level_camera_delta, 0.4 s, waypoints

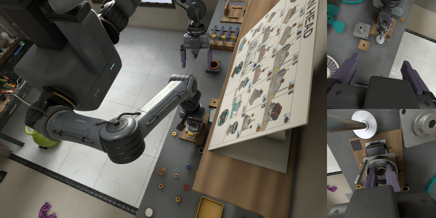R -39 859 409, 0 100 0, 93 0 -36, 22. L -3 689 595, -10 87 -49, -98 0 19, 94. Base. Camera 907, -18 85 49, 98 20 0

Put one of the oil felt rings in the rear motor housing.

R500503500500500500515 L500500500 B500501500
